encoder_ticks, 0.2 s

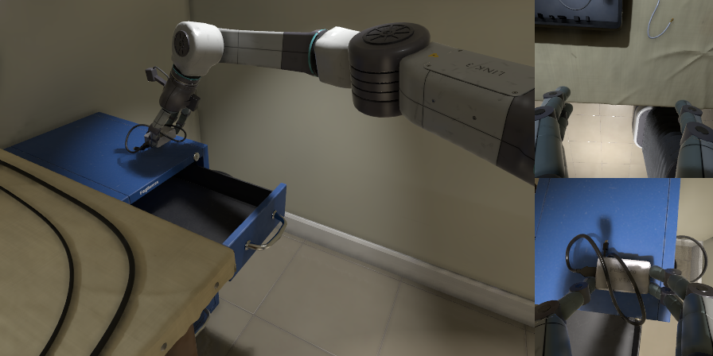R joints -57 138 73 30 -65 58 -117, 931 -504 674, 45 5 -89, 18 -98 3, 62, tips 0 -42 146, 12 39 147, -12 36 147. L joints 20 118 18 109 -62 86 -65, 567 362 822, 0 0 -100, 0 -100 0, 126, tips 0 75 145, 12 -74 147, -12 -74 147. Torso joints 6. Camera 366 40 1043, 39 -74 -55, -87 -49 3
1398,3615,2878,2392,1309,2705,712,62,0,-42,146,12,39,147,-12,36,147,2275,3392,2253,3284,1340,3028,1307,126,0,75,145,12,-74,147,-12,-74,147,6

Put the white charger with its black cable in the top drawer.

1408,3609,2874,2405,1306,2710,720,47,0,-31,144,12,26,145,-12,29,146,2274,3392,2253,3284,1340,3027,1307,126,0,75,145,12,-74,147,-12,-74,147,6
